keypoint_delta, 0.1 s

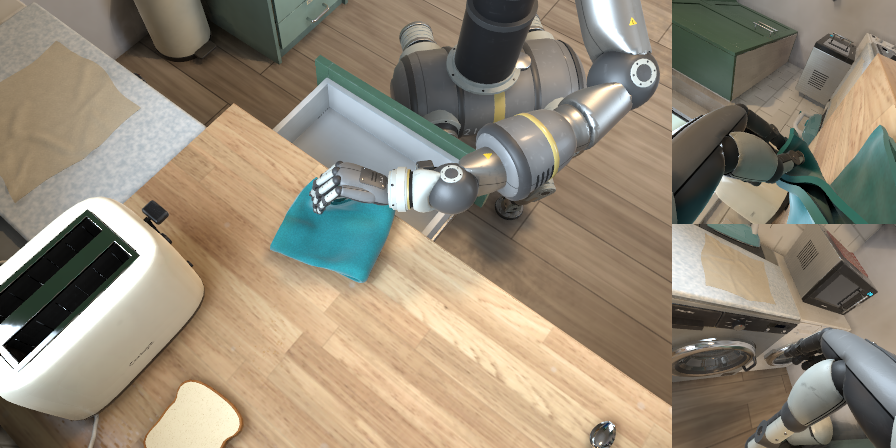R -158 581 932, 0 100 0, -100 0 -9, 81, tips 13 -10 103, 18 89 104, 3 89 105, -11 90 102, -24 88 86. L -49 725 392, -71 69 -13, 68 65 -33, 0, tips 23 -41 103, 18 -52 107, 4 -40 102, -11 -40 102, -23 -42 92. Camera 1696, -3 90 43, 100 4 0

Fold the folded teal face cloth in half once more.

R500500500 L502500511503498486502497482t492485493i499518494m500500500r500500500l500500500
